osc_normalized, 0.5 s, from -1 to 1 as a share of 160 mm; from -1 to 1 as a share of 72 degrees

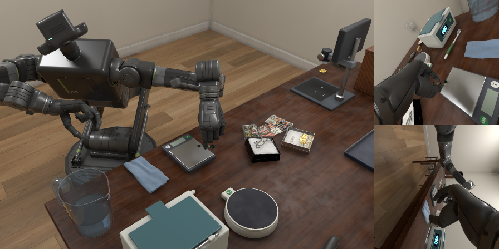R 528 184 98, 38 63 -68, -80 59 10, 40, tips 15 19 124, 24 74 125, 7 74 125, -10 40 66, -21 39 60. L 518 553 74, 6 1 -100, -98 -16 -7, 0, tips 15 -36 123, 16 -58 125, 7 -45 63, -10 -43 56, -22 -42 51. Camera 1295 601 750, -78 -11 -61, -12 99 -1

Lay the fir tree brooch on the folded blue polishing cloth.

[0.000, 0.000, 0.000, 0.000, 0.000, 0.000, 0.17, 0.000, 0.000, 0.000, 0.000, 0.000, 0.000, 0.000, 0.000, 0.000, 0.000, 0.000, 0.000, 0.000, 0.000, 0.000, 0.253, -0.559, -0.006, 0.000, -0.001, -0.283, 1.00, 0.000, 0.000, 0.000, 0.000, 0.000, 0.000, 0.000, 0.000, 0.000, 0.000, 0.000, 0.000, 0.000, 0.000, 0.000]
